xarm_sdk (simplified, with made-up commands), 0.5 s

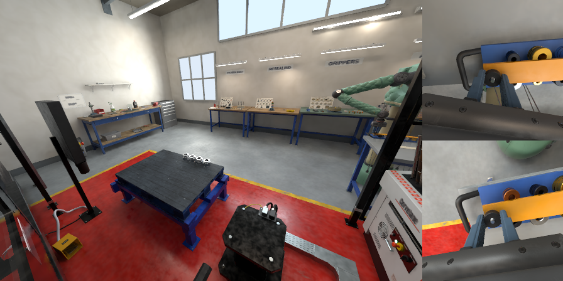R 382 -366 889, 0 0 -100, -1 100 0, 28. L 393 14 890, 0 0 -100, -33 -94 0, 28. Base. Camera 2678 -1231 1537, -79 -48 -39, -50 87 -5
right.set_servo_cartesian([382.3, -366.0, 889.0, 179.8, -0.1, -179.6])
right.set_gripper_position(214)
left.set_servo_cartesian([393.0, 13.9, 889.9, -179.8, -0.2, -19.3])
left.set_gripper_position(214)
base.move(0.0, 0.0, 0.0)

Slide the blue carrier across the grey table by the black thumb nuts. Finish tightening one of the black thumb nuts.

right.set_servo_cartesian([382.4, -367.0, 889.4, 179.8, -0.2, -206.9])
right.set_gripper_position(121)
left.set_servo_cartesian([392.4, 13.3, 889.7, -179.9, 0.1, -79.9])
left.set_gripper_position(121)
base.move(-0.1, 0.0, 0.0)
